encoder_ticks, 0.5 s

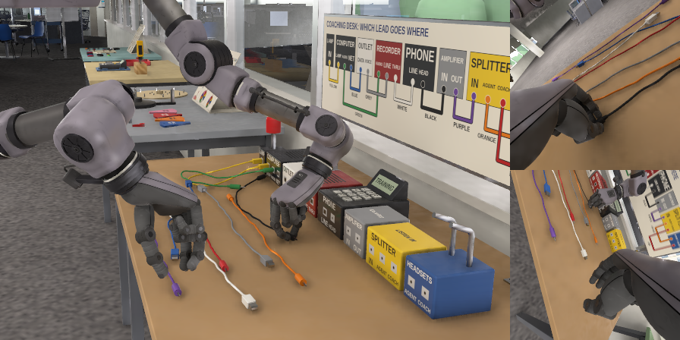R joints 6 11 100 37 -78 -78, 499 -274 928, 32 -18 -93, 29 95 -8, 29, tips 15 25 124, 22 69 125, 5 69 126, -11 40 67, -27 38 59. L joints 35 -1 38 27 -94 -128, 472 197 815, 2 3 -100, 59 81 3, 7, tips 15 -36 124, 21 -58 125, 5 -57 125, -11 -40 62, -27 -38 56. Torso joints 603. Base. Camera 976 -973 1291, -43 86 -26, 89 45 0
2114,2178,3189,2468,1165,1162,29,15,25,124,22,69,125,5,69,126,-11,40,67,-27,38,59,2448,2036,2476,2358,976,587,7,15,-36,124,21,-58,125,5,-57,125,-11,-40,62,-27,-38,56,603,0,0,2048

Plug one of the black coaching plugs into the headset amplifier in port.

2114,2178,3189,2468,1165,1162,29,15,24,124,22,69,125,5,69,125,-11,40,67,-27,38,59,2423,2036,2544,2359,937,607,0,17,-57,116,20,-47,121,5,-46,120,-11,-41,56,-27,-39,52,603,0,0,2048
